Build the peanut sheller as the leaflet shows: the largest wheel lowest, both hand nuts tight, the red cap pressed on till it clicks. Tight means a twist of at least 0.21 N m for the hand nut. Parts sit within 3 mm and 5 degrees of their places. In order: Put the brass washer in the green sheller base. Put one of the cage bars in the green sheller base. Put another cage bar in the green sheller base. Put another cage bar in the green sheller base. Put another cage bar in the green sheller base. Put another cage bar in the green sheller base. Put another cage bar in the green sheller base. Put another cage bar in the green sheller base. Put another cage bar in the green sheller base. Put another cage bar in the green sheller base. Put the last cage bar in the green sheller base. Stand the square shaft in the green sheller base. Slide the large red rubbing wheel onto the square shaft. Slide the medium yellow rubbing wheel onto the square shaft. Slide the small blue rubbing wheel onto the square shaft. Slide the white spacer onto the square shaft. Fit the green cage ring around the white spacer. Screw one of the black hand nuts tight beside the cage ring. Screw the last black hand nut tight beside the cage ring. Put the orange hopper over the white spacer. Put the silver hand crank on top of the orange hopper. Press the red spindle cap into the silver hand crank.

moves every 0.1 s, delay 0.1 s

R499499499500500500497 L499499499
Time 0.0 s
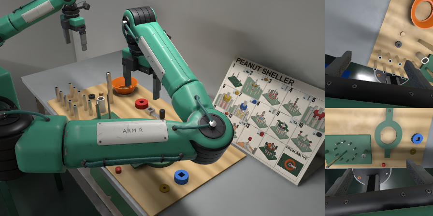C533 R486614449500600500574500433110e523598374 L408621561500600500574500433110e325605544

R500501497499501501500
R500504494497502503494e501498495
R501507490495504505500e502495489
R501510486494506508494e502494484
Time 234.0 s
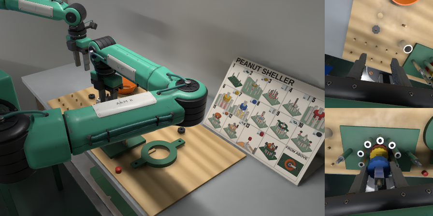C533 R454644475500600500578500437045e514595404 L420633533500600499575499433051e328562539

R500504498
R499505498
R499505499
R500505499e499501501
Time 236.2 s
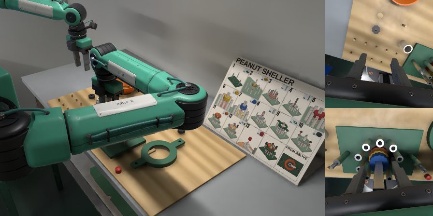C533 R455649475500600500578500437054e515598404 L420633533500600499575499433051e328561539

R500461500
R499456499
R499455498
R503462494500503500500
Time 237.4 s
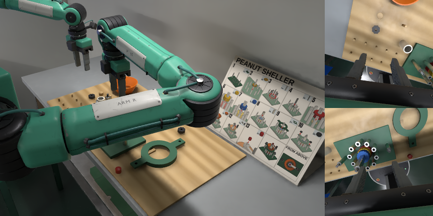C533 R466624463500600500550500413054e520585390 L420633533500600499575499433051e328561539

R519504479500516500503
R519509480499516500500
R519513481499517500494
R518515482500517500500
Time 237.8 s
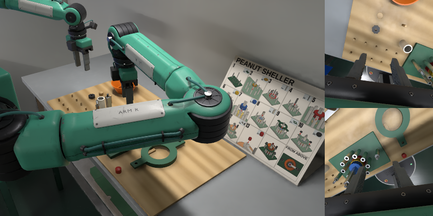C533 R475627454500600500527500404057e523586378 L420633532500600499575499433051e328561539

R517515483500517499500
R516516483500516499500
R515516483500516500497
R515516481500517500500
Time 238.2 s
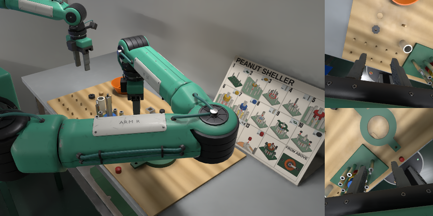C533 R482634447501600500502500400048e524590367 L420633532500600499575499433051e328561539

R515516480500517500500
R515516480500517500500e500505472
R515517480500516500497
R514514484500513500507
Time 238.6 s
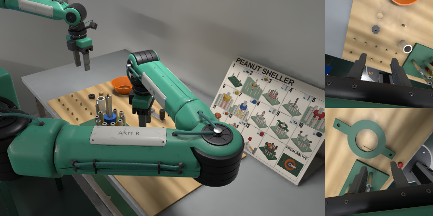C533 R489642439500600500477500403045e524593355 L420633532500600499575500433051e328561540

R510510488500510500500
R505505493500506499500
hold
hold
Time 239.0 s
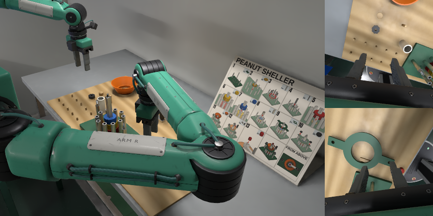C533 R493646435500600500465500406045e523595347 L420633532500600499575500433051e328561540

hold
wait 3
R500499500
R499499500
R499499500
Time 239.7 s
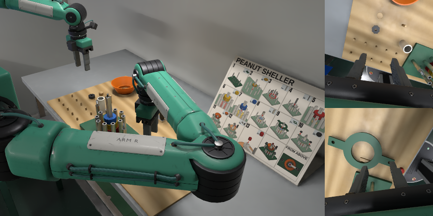C533 R493646435501600500465500406045e523595347 L420633532500600499575500433051e328561540

hold
hold
L504503495
L509507490500500500503
L514512485
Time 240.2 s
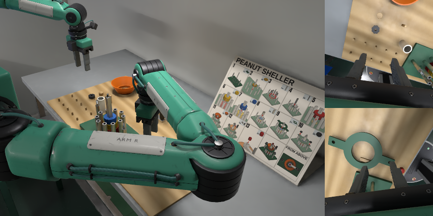C533 R493646435501600500465500406045e523595347 L421634532500600499575500433051e329561540

L518515481500500500495
L520517479
L521517480
L520518480e529505498
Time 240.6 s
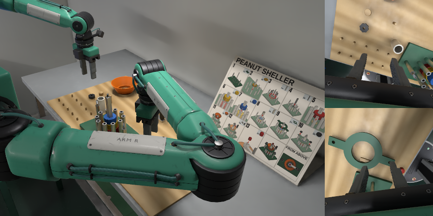C533 R493646435501600500465500406045e523595347 L428640524500600499575500433049e339563540

L518519481
L515523485
L512525490
L506522495
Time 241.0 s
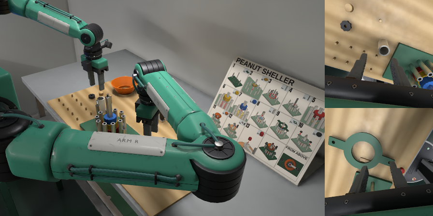C533 R493646435501600500465500406045e523595347 L437649517499600500575500433049e350566539

L502516498e508507500
L500511499
L499508499
L499507499
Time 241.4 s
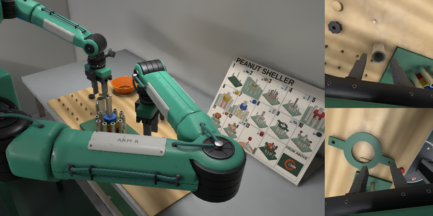C533 R493646435500600500465500406045e523595347 L439657516500600499575500433049e355569539

L499506500
L498506500
L498506499
L499506499
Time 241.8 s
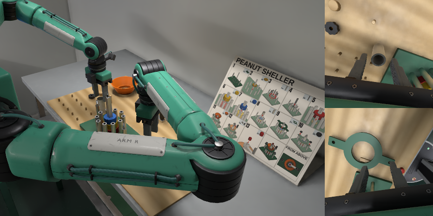C533 R493646435500600500465500406045e523595347 L439660515500600499575500433049e355571539

L499506499500500500495
L498505499
L498504500
L498504500
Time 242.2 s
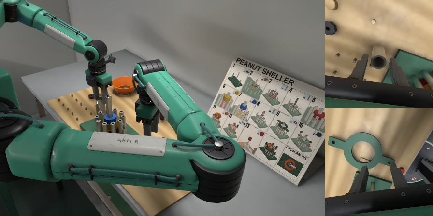C533 R493646435500600500465500406045e523595347 L439663515500600499575500433044e356572540

L499505500
L499505500
L499503500
L499501500
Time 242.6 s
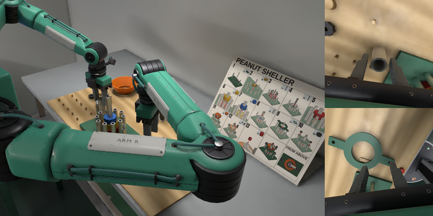C533 R493646435500600500465500406045e523595347 L438666515500600499575500433044e356574540

hold
L499499499500500499495
hold
L499499500500500500495
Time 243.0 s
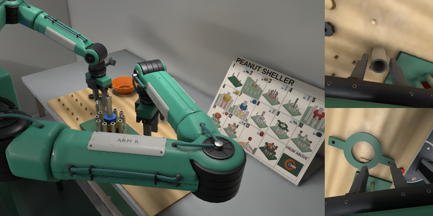C533 R493646435500600500465500406045e523595347 L438666515500600499575500433044e356574540

hold
L499500500500500500495
hold
L498499499500500500495
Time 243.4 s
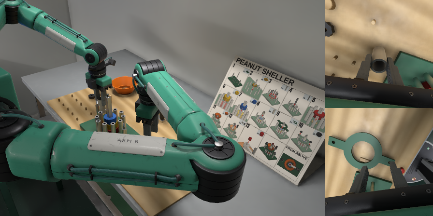C533 R493646435500600500465500406045e523595347 L439666515500600499575499433030e356574540

hold
L499499500
hold
hold
hold
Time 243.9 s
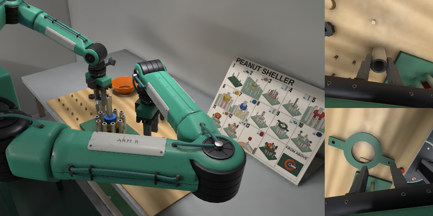C533 R493646435500600500465500406045e523595347 L438666515500600499575499433030e356574540

L499492499e501494498
L499482499
L498471499501500500500
L498464499
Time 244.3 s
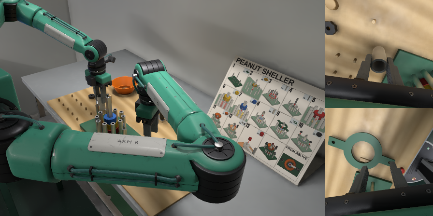C533 R493646435500600500465500406045e523595347 L438661515500600499575500433030e355572539

L498460499
L499459500e494481496
L500460498
L502463494
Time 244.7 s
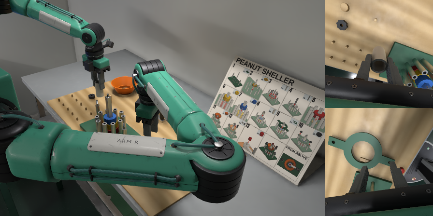C533 R493646435501600500465500406045e523595347 L438644515500600500575500433030e352564538

L504470487
L506474481e511485492
L508477475
L510477473
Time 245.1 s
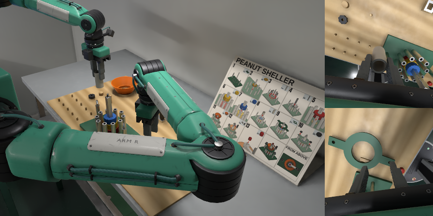C533 R493646435501600500465500406045e523595347 L441632509500600500575500433030e353557536

L511478471
L512478470
L510479468
L509480467e519486486
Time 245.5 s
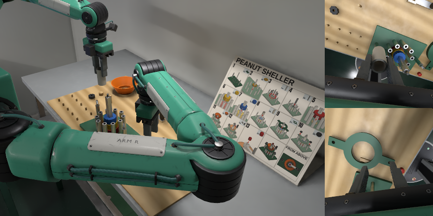C533 R493646435500600500465500406045e523595347 L446623496500600500575500433030e360551531

L510484468
L512488468
L512495468
L511500470e523496486
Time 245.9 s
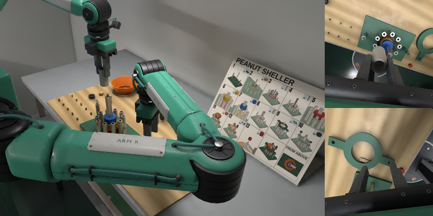C533 R493646435501600500465500406045e523595347 L451617482500600500575500433030e368546525

L507506479
L502509489
L499508496
L499504500
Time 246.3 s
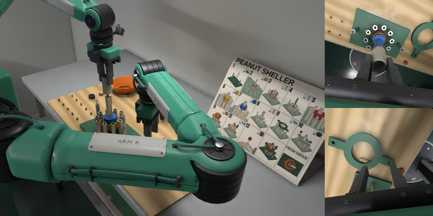C533 R493646435500600500465500406045e523595347 L454619475500600500575500433030e375545521

L498503500
L498502500
L498502499
hold
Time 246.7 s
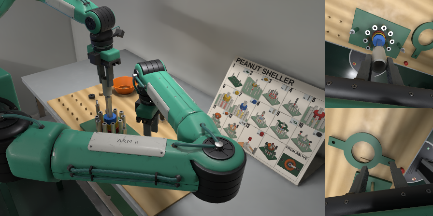C533 R493646435500600500465500406045e523595347 L454621475500600500575500433030e375546521

L498502500
L499503500
L499503499
L498502499
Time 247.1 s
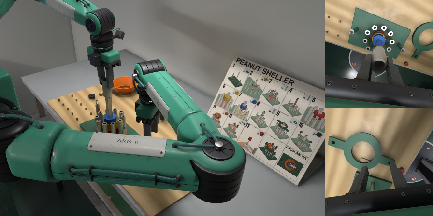C533 R493646435500600500465500406045e523595347 L454622474500600500575500433030e376547521

hold
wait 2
L499499500
L499499501
hold
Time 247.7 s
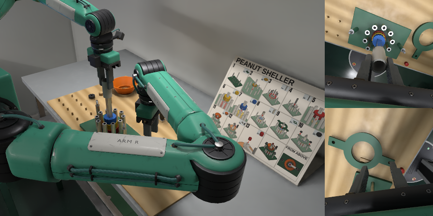C533 R493646435500600500465500406045e523595347 L454623474500600500575500433030e376547521

L498500501
hold
L499501500
hold
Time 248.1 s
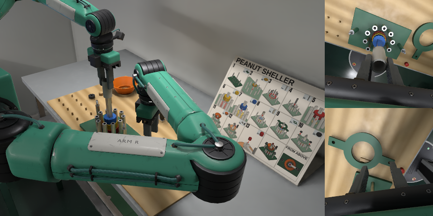C533 R493646435500600500465500406045e523595347 L454623475500600500575500433030e376547522

hold
L499500500
L499501500
hold
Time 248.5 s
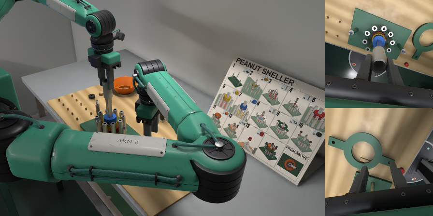C533 R493646435500600500465500406045e523595347 L454624475500600500575500433030e376548522

L498501500
L498501500
L498501500
L498501500
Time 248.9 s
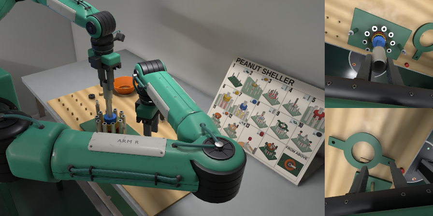C533 R493646435500600500465500406045e523595347 L454625475500600500575500433030e376548522

hold
L498502500
L498503499
L499505499
